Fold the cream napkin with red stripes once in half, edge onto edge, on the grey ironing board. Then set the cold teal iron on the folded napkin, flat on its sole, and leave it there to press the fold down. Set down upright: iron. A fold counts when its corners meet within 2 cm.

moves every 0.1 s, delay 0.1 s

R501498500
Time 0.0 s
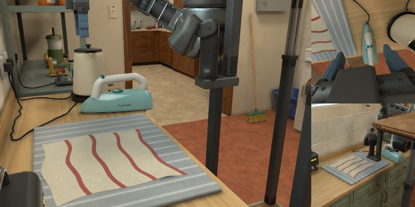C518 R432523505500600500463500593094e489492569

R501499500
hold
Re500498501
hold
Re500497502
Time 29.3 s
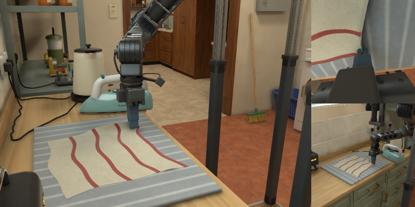C518 R479589460500600499464502593002e484518550

R507475480
R509475472
R511485465
R512497462
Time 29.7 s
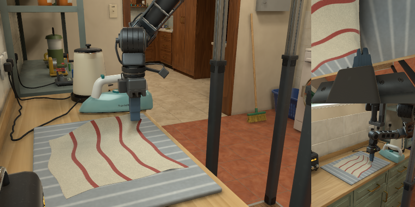C518 R481580452500600499472501596002e482523542

R511510463
R510518467
R508519474
R506515482
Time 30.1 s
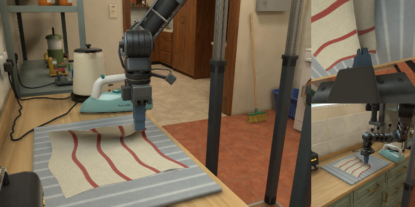C518 R486583436500600500472500596002e479533526

R503508492
hold
hold
R501498500
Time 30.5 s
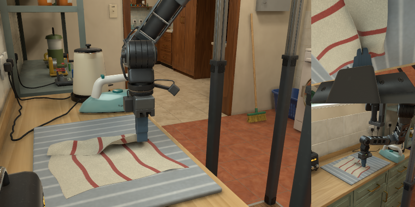C518 R487588432500600500472500596002e479536521

hold
R503498499
R508497495500498500500
R513496490500496500500
R516496487500495500500
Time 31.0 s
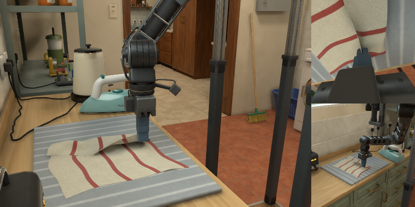C518 R488587430500600499471500596002e479536520

R518496486500495500500
R518496486500495500500
R517495487500495500500e495503481
R516496488500495500500e488497482
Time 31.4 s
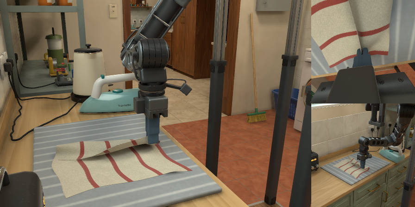C518 R495586425500600500464500593002e479539513

R512497491500496500500e485493484
R507497495e490495491
hold
hold
